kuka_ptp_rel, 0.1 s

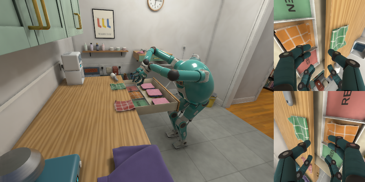R joints 139 70 -110 109 -107 46 71, 632 -139 937, 60 18 -78, -77 -10 -63, 46, tips 0 -32 145, 12 31 147, -12 31 147. L joints 121 38 -77 92 -119 73 77, 631 -60 935, 61 -18 -77, 77 -10 63, 46, tips 0 32 146, 12 -31 147, -12 -31 147. Torso joints 372. Base. Camera 940 1108 1433, -24 -86 -44, -97 25 3

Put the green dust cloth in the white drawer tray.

R: PTP_REL {A1 0.69, A2 -0.93, A3 -1.14, A4 -1.75, A5 0.90, A6 -0.98, A7 -0.97}
R: GRIP(47.0)
L: PTP_REL {A1 0.32, A2 -0.33, A3 -0.47, A4 -1.69, A5 0.16, A6 -0.96, A7 -0.96}
L: GRIP(46.0)
